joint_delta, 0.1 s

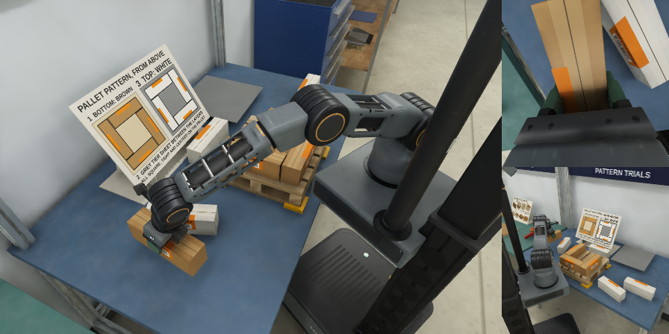R joints -77 64 52 -19 56 66, 255 621 123, 30 11 -95, 35 -94 0, 57. Torso joints 524. Base. Camera -220 715 791, 57 -43 -70, -60 -80 0

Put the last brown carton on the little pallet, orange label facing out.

R520413596489510566490 B500500500
